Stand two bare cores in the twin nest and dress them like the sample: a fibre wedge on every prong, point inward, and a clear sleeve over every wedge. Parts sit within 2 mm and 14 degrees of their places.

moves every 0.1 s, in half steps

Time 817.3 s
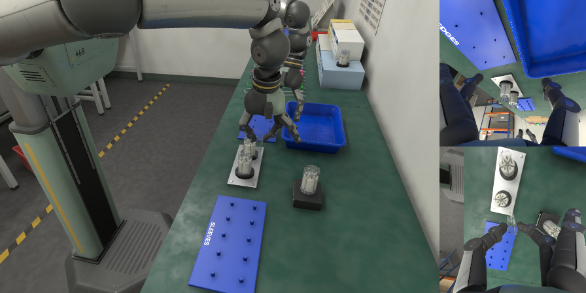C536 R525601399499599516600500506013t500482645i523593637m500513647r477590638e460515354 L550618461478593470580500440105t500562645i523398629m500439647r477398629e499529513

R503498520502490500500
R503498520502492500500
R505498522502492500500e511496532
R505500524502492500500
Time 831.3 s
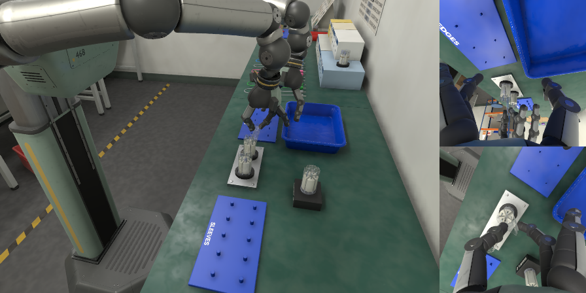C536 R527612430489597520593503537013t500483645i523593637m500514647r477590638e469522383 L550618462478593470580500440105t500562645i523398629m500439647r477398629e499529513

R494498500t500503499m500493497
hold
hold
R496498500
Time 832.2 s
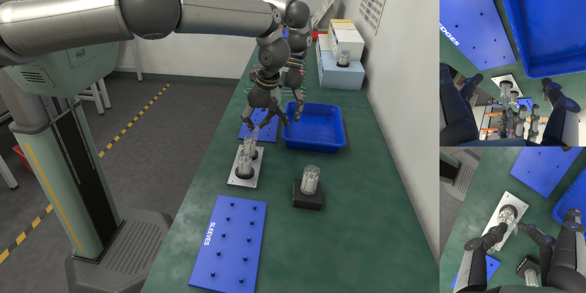C536 R527612431489597520593502537013t500482645i523593637m500514647r477590638e469522382 L550618462478593470580500440105t500562645i523398629m500439647r477398629e499529513

hold
hold
hold
hold
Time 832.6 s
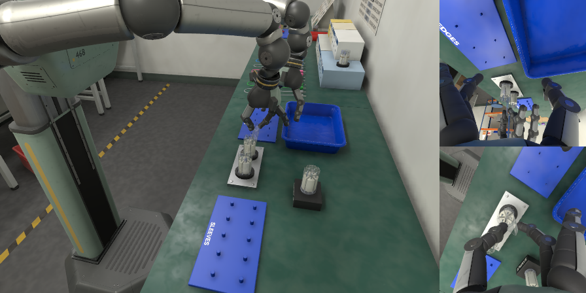C536 R527612431489597520593502537013t500482645i523593637m500514647r477590638e469522382 L550618462478593470580500440105t500562645i523398629m500439647r477398629e499529513

hold
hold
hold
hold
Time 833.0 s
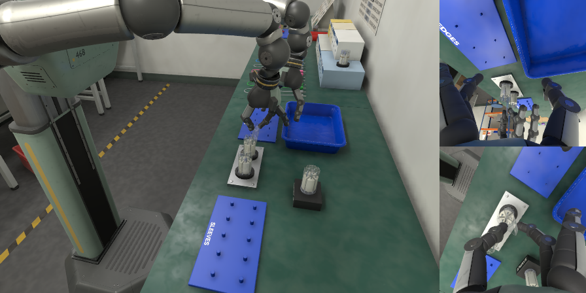C536 R527612431489597520593502537013t500482645i523593637m500514647r477590638e469522382 L550618462478593470580500440105t500562645i523398629m500439647r477398629e499529513

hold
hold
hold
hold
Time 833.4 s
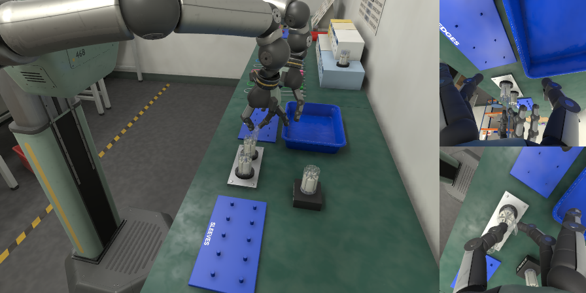C536 R527612431489597520593502537013t500482645i523593637m500514647r477590638e469522382 L550618462478593470580500440105t500562645i523398629m500439647r477398629e499529513

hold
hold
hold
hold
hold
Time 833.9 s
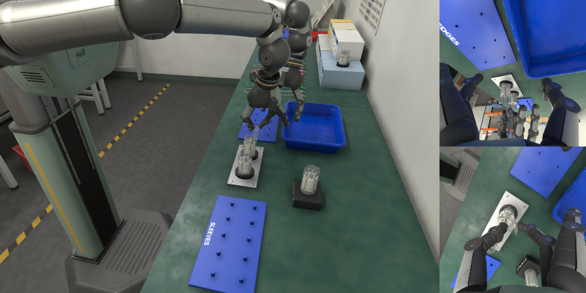C536 R527612431489597520593502537013t500482645i523593637m500514647r477590638e469522382 L550618462478593470580500440105t500562645i523398629m500439647r477398629e499529513

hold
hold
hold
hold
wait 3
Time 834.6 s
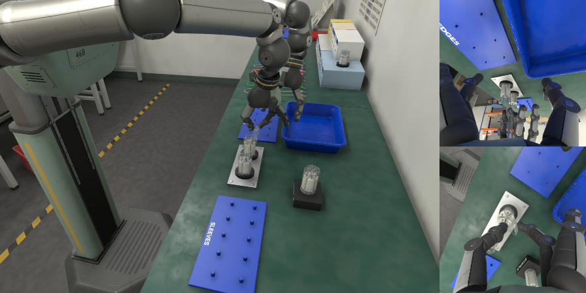C536 R527612431489597520593502537013t500482645i523593637m500514647r477590638e469522382 L550618462478593470580500440105t500562645i523398629m500439647r477398629e499529513

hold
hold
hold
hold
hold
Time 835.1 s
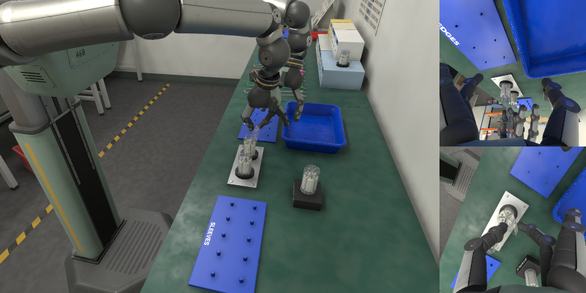C536 R527612431489597520593502537013t500482645i523593637m500514647r477590638e469522382 L550618462478593470580500440105t500562645i523398629m500439647r477398629e499529513

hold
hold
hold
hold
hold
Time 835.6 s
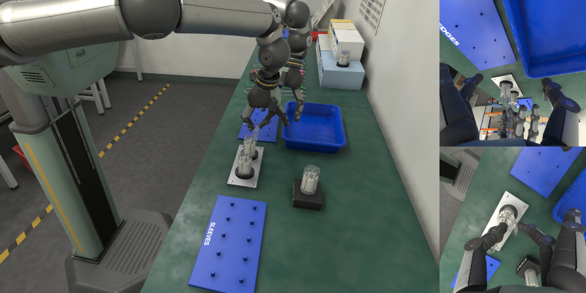C536 R527612431489597520593502537013t500482645i523593637m500514647r477590638e469522382 L550618462478593470580500440105t500562645i523398629m500439647r477398629e499529513

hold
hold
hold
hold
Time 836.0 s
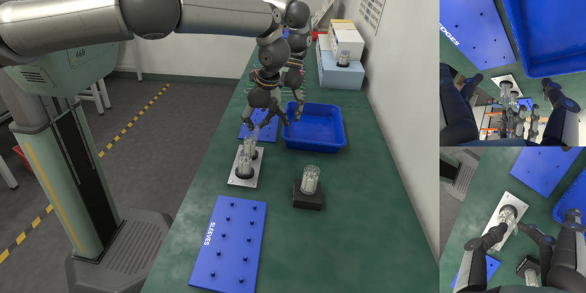C536 R527612431489597520593502537013t500482645i523593637m500514647r477590638e469522382 L550618462478593470580500440105t500562645i523398629m500439647r477398629e499529513

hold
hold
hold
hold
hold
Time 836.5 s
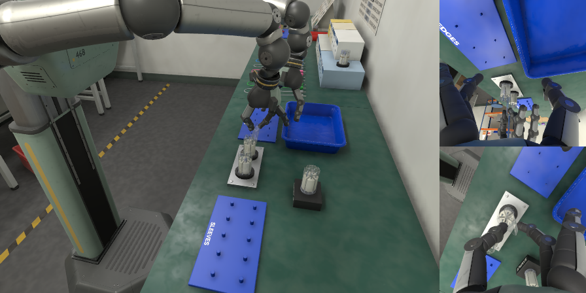C536 R527612431489597520593502537013t500482645i523593637m500514647r477590638e469522382 L550618462478593470580500440105t500562645i523398629m500439647r477398629e499529513

R494500498
R494500498498500498500
hold
R496500500
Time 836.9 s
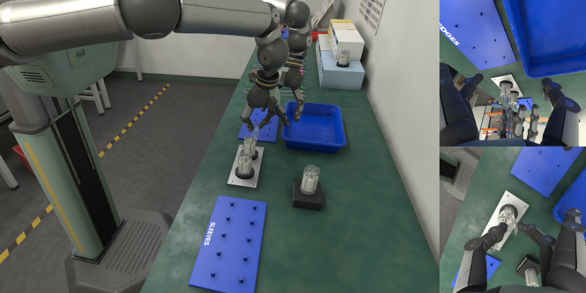C536 R527612431490598520593502537013t500482645i523593637m500514647r477590638e469522382 L550618462478593470580500440105t500562645i523398629m500439647r477398629e499529513

R496502500500500498500e500496506
hold
R496500498500500498500t500505498m500495499
hold
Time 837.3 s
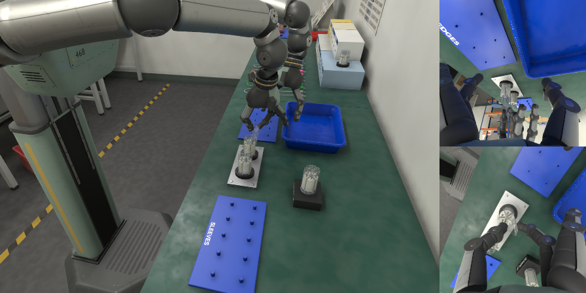C536 R527612431491598519593501537013t500482645i523593637m500514647r477590638e469521381 L550618462478593470580500440105t500562645i523398629m500439647r477398629e499529513

hold
hold
hold
hold
hold
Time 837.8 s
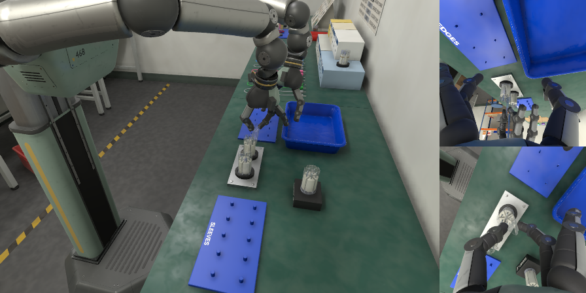C536 R527612431491598519593501537013t500483645i523593637m500514647r477590638e469521381 L550618462478593470580500440105t500562645i523398629m500439647r477398629e499529513

hold
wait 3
R494498500498500498500
R492498500498500496500
R492498500498498494500
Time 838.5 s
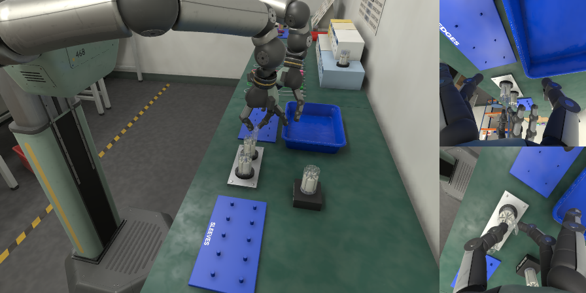C536 R526612431493598518593500537013t500483645i523593637m500514647r477590638e469521380 L550618462478593470580500440105t500562645i523398629m500439647r477398629e499529513

hold
R496498500498500496500
R496498502496500496500
R494498502498500496500
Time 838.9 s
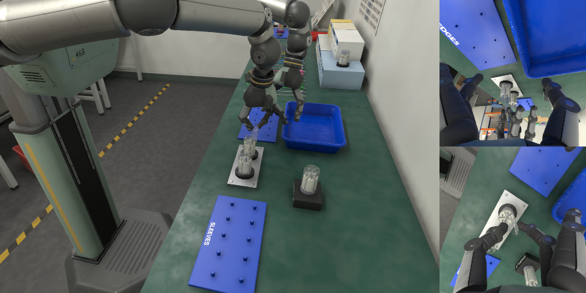C536 R526612431496599516593498537013t500483645i523593637m500514647r477590638e469520379 L550618461478593470580500440105t500562645i523398629m500439647r477398629e499529513

R494498502498500494500
R494498498498500494500
R494498498498500496500
hold
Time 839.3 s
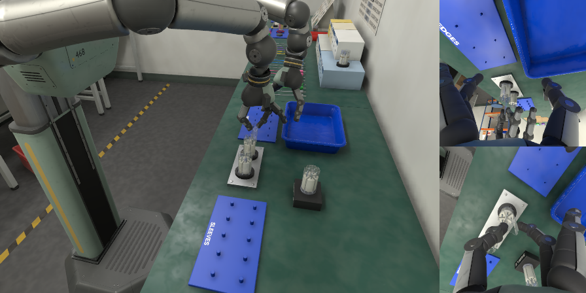C536 R525612432499599515593495537013t500483645i523593637m500514647r477590638e468519378 L550618461478593470580500440105t500562645i523398629m500439647r477398629e499529513

hold
hold
hold
Rt500503499m500493497
hold
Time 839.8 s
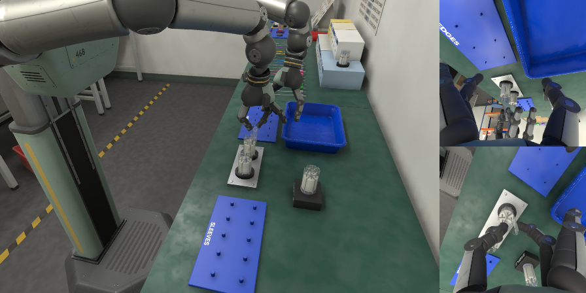C536 R525612432499599514593495537013t500483645i523593637m500514647r477590638e468519378 L550618462478593470580500440105t500562645i523398629m500439647r477398629e499529513

hold
R496498500
R496496500
hold
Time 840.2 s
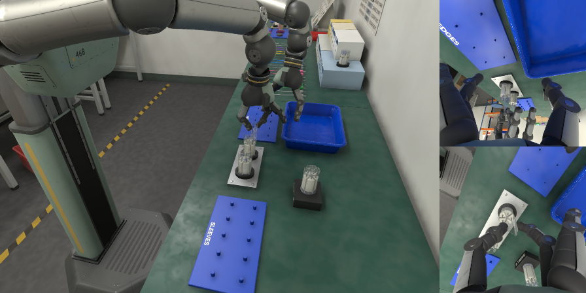C536 R525612432499599514593495537013t500483645i523593637m500514647r477590638e468519378 L550618462478593470580500440105t500562645i523398629m500439647r477398629e499529513

R496496498
R496494496
hold
R498496498
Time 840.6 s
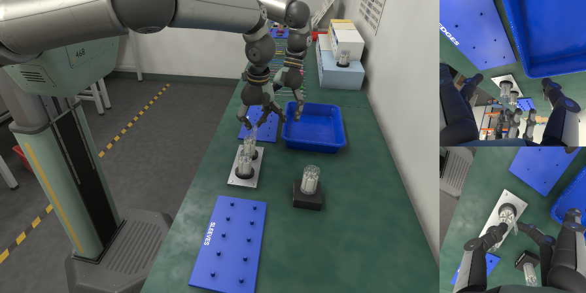C536 R525611432499599514593495537013t500483645i523593637m500514647r477590638e468519378 L550618462478593470580500440105t500562645i523398629m500439647r477398629e499529513

hold
hold
R496498498
hold
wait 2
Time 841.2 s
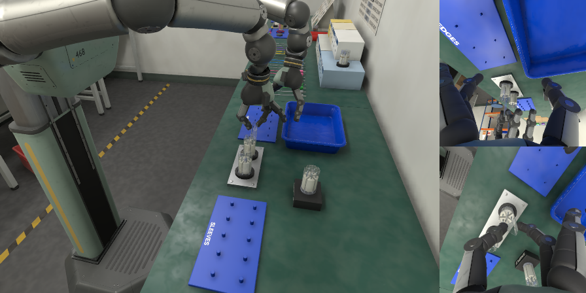C536 R525611432499599514593495537013t500483645i523593637m500514647r477590638e468519378 L550618462478593470580500440105t500562645i523398629m500439647r477398629e499529513

R498498502496502500500
R500498504492502500500
R498498506492500502500
R498498506492502502500
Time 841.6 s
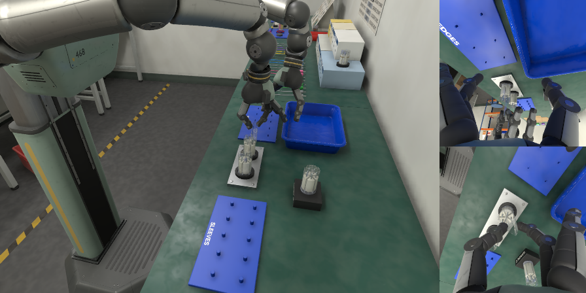C536 R525611433498600510593498537013t500483645i523593637m500514647r477590638e469518382 L550618462478593470580500440105t500562645i523398629m500439647r477398629e499529513

R498498506492502502500
R500498502492502504500
R500498502492502504500
R498496506492500502500
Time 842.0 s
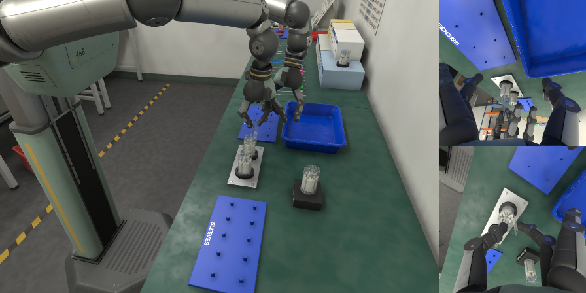C536 R526611434495600504594503535013t500483645i523593637m500514647r477590638e469519390 L550618461478593470580500440105t500562645i523398629m500439647r477398629e499529513

R496498504494500500500
R496498500
hold
hold
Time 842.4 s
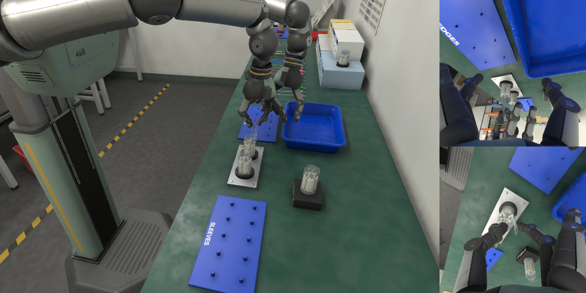C536 R526611434495600502594504535013t500483645i523593637m500514647r477590638e469519393 L550618461478593470580500440105t500562645i523398629m500439647r477398629e499529513

hold
hold
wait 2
R496500500
R496502500500502500500
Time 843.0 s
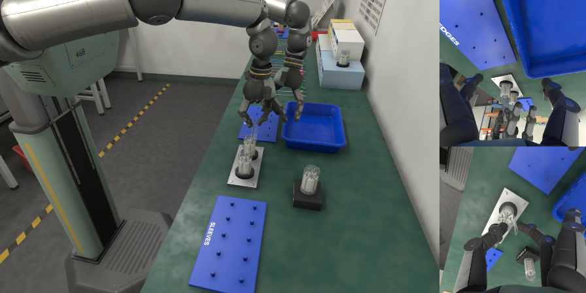C536 R526611434495600502594504535013t500483645i523593637m500514647r477590638e469519393 L550618462478593470580500440105t500562645i523398629m500439647r477398629e499529513

hold
R496500498
R496502498
hold
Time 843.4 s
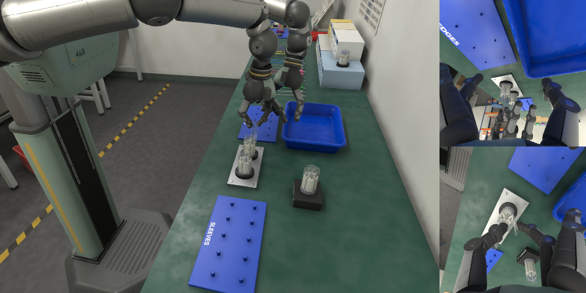C536 R526612434495600502594504534013t500483645i523593637m500514646r477590638e469519393 L550618462478593470580500440105t500562645i523398629m500439647r477398629e499529513

hold
hold
hold
hold
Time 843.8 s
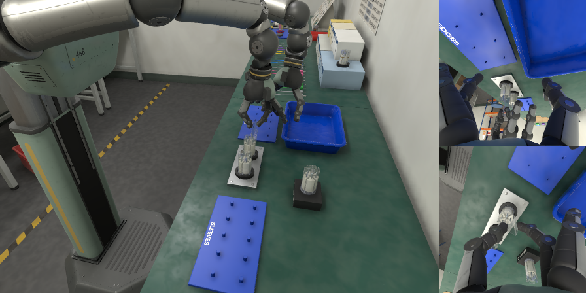C536 R526612434495600502594504534013t500483645i523593637m500514646r477590638e469519393 L550618462478593470580500440105t500562645i523398629m500439647r477398629e499529513

hold
hold
hold
hold
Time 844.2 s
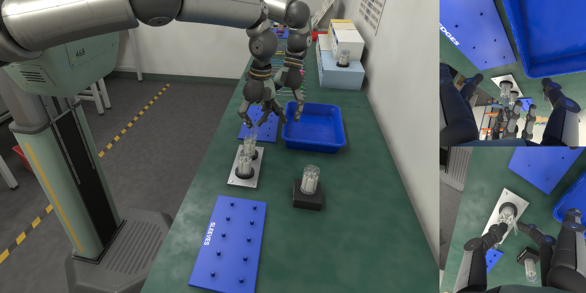C536 R526612434495600502594504534013t500483645i523593637m500514646r477590638e469519393 L550618462478593470580500440105t500562645i523398629m500439647r477398629e499529513

hold
R498500498500500502500
hold
R496500498498500500500
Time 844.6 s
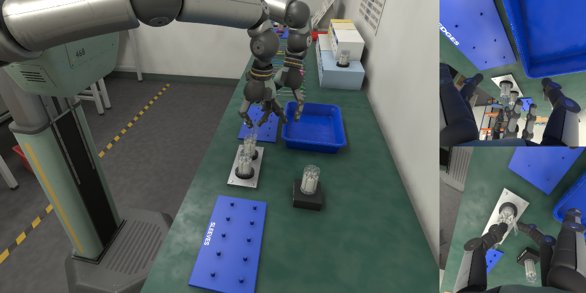C536 R526612434494600502594505534013t500483645i523593637m500514646r477590638e469520394 L550618462478593470580500440105t500562645i523398629m500439647r477398629e499529513

R494500496
hold
R496498494
hold
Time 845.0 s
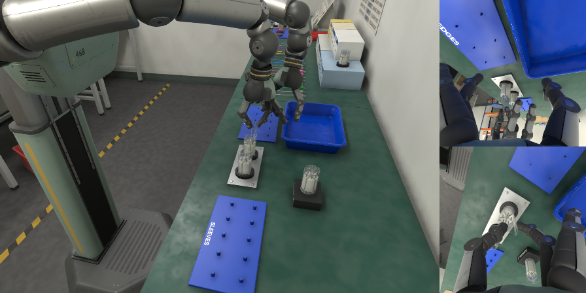C536 R526612434494600501594505535013t500483645i523593637m500514646r477590638e469519394 L550618462478593470580500440105t500562645i523398629m500439647r477398629e499529513

R498500496
hold
R498498496
hold
